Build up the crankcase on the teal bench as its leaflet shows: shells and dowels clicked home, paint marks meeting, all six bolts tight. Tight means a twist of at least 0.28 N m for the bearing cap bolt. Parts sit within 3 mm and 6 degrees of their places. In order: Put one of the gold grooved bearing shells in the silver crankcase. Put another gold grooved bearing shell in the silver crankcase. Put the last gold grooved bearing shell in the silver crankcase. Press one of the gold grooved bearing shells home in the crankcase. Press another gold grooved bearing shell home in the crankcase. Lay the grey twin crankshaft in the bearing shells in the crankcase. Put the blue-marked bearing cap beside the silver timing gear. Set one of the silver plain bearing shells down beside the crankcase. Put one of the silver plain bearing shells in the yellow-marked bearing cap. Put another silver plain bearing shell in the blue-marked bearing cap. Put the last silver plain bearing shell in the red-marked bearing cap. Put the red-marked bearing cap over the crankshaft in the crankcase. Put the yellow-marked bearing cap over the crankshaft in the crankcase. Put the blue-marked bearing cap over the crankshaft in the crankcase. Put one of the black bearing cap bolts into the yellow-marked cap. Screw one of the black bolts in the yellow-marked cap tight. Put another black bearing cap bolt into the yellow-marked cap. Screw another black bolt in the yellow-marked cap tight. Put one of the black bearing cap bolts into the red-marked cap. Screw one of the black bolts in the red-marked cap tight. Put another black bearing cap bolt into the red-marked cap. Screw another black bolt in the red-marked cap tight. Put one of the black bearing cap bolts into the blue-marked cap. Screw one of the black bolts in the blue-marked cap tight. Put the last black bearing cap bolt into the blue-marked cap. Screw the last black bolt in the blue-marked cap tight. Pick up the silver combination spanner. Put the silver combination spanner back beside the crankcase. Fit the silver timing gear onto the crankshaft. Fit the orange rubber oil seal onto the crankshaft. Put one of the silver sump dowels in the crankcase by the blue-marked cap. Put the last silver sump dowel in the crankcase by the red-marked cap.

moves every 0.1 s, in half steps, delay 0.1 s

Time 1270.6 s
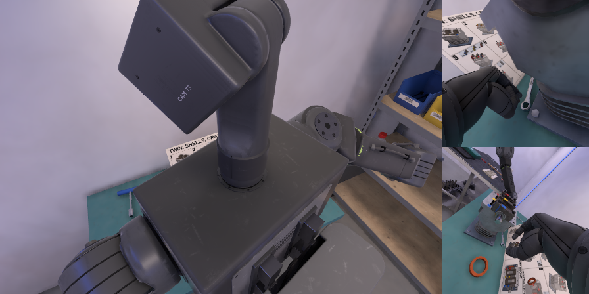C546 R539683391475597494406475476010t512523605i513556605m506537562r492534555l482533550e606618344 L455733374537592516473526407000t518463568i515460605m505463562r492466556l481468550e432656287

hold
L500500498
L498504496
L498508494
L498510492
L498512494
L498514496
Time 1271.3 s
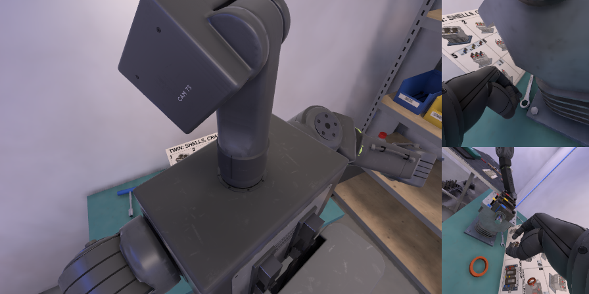C546 R539683391475597494406475476010t512523605i513556605m506537562r492534555l482533550e606618344 L455734373537592516473526407000t518463568i515460605m505463562r492466556l481468550e433656287

L498514498
L500514498
L500514498
L500512498
L500512498
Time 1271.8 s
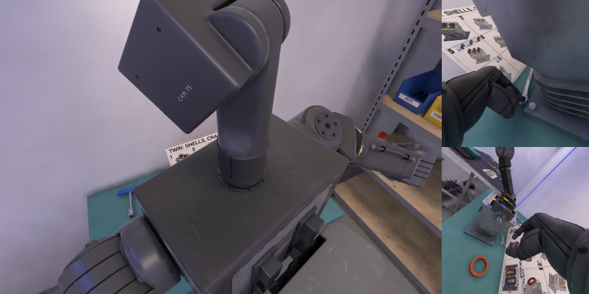C546 R539683391475597494406475476010t512523605i513556605m506537562r492534555l482533550e606618344 L455737373537592516473527407000t518463568i515460605m505463562r492466556l481468550e435656290

L500510498
L500510498
L500508498
L500508498
L500506498498500500500
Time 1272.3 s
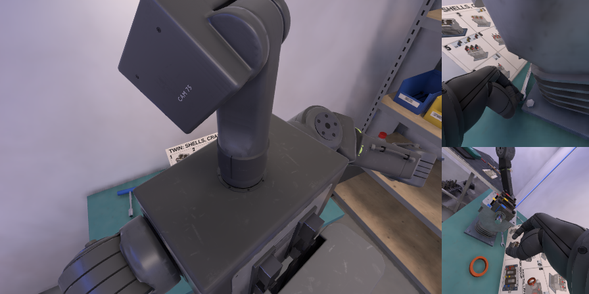C546 R539683391475597494406475476010t512523605i513556605m506537562r492534555l482533550e606618344 L455739373537592516473527407000t518463568i515460605m505463562r492466556l481468550e437656292

hold
L500500498
hold
hold
L494500496
L486500492502498502500
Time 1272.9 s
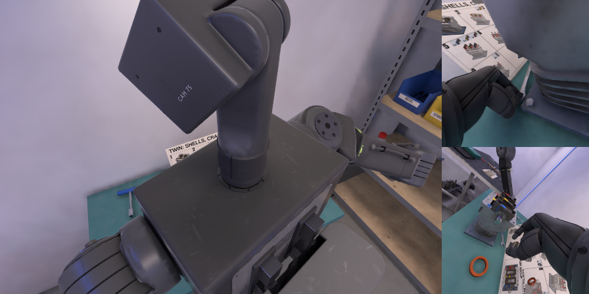C546 R539683391475597494406475476010t512523605i513556605m506537562r492534555l482533550e606618344 L455740373537592515473526407000t518463568i515460605m505463562r492466556l481468550e438656293

L478500489502494506500
L472498485500490508500
L467498481500488510500
L465498481500486512500e477502461
L465498481500486512500
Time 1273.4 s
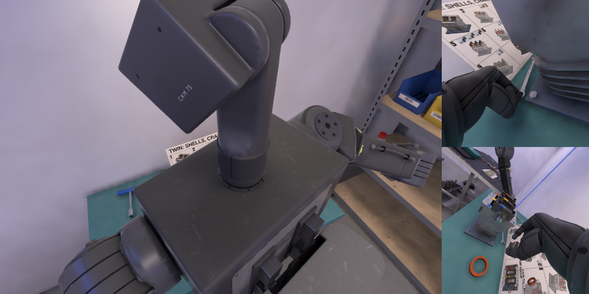C546 R539683391475597494406475476010t512523605i513556605m506537562r492534555l482533550e606618344 L450740371533593516477525406000t518463568i515460605m505463562r492466556l481468550e436656289

L467500479500484512500
L469500477498484512500
L471500475496482512500
L471498473494480510500
L473498473494480508500
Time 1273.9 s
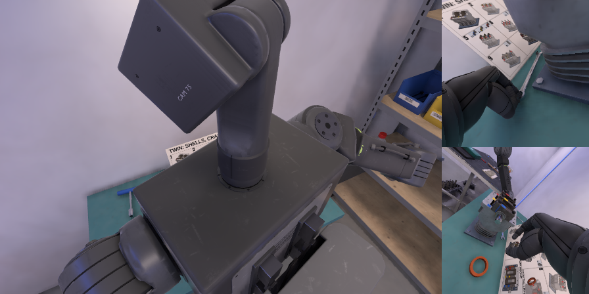C546 R539683391475597494406475476010t512523605i513556605m506537562r492534555l482533550e606618345 L443741367522596518485522404000t518463568i515460605m505463562r492466556l481468550e431656281

L475496475496480508500
L475496475496480508500
L473496473494478510500
L469500471492478512500
L469502469492478512500
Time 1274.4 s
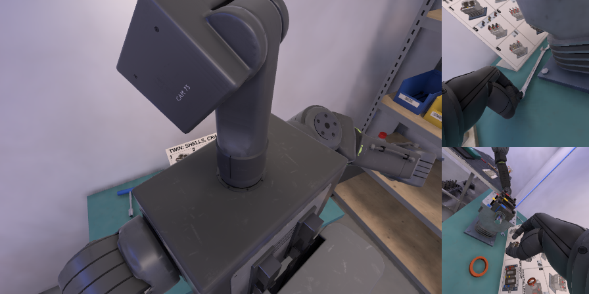C546 R539683391475597494406475476010t512523605i513556605m506537562r492534555l482533550e606618345 L438740363514598517498518402000t518463568i515460605m505463562r492466556l481468550e431657273

L467502469492478512500
L469502469492478510500
L469500471492478510500
L473500475494480510500
L477500477494484510500
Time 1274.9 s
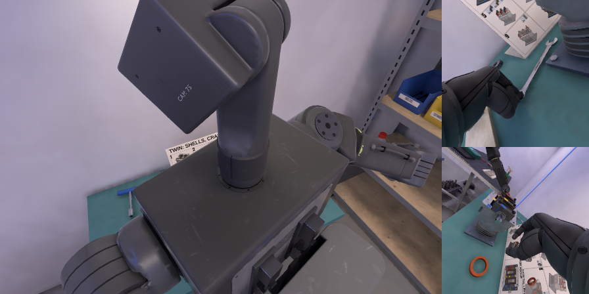C546 R539683391475597494406475476010t512523605i513556605m506537562r492534555l482533550e606618345 L431740357504599513512513402000t518463568i515460605m505463562r492466556l481468550e444660267

L481500483496488506500
L486502484496490504500
hold
hold
hold
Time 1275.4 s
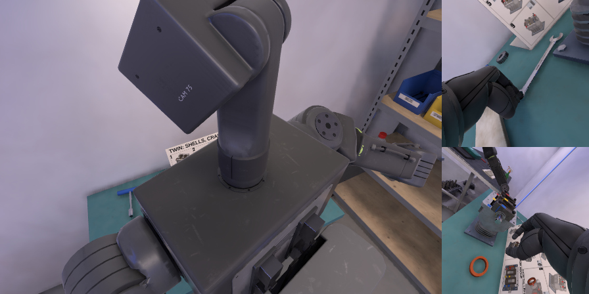C546 R539683391475597494406475476010t512523605i513556605m506537562r492534555l482533550e606618345 L427740353499599511520511403000t518463568i515460605m505463562r492466556l481468550e450661265

hold
L500494498i499500500
L498488498
L500480500498498500500
L498474498496494500500
